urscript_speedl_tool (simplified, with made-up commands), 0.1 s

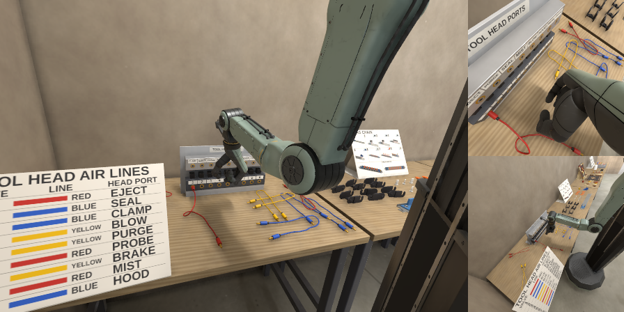R -29 363 750, -53 85 -2, 79 49 37, 9, tips 22 36 129, 23 76 130, 8 53 89, -13 49 80. Base. Camera 491, 2 32 95, 100 -6 0

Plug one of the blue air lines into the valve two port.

speedl(in_tool([-0.155, 0.092, -0.032, 0.17, -0.31, -0.97]), a=5)
rq_move(235)
set_thumb([0.000, 0.000, 0.000])
set_index([0.000, 0.000, 0.000])
set_middle([0.000, 0.000, 0.000])
set_ring([0.000, 0.000, 0.000])
set_base([0.000, 0.000, 0.00])
